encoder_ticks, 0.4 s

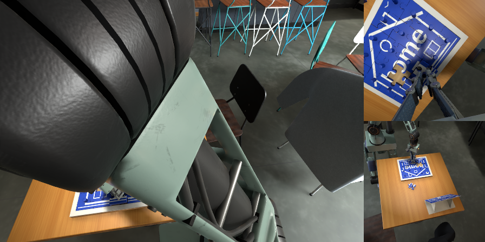R joints -79 23 -26 129 18 32 81, 235 303 65, 0 -1 -100, -65 -76 0, 11. Torso joints 280. Base. Camera -3 123 663, 64 -10 -76, -16 -99 0
1147,2306,1754,3512,2250,2414,2966,11,280,0,0,2048

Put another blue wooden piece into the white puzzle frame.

1159,2315,1764,3512,2263,2406,2954,0,280,0,0,2048
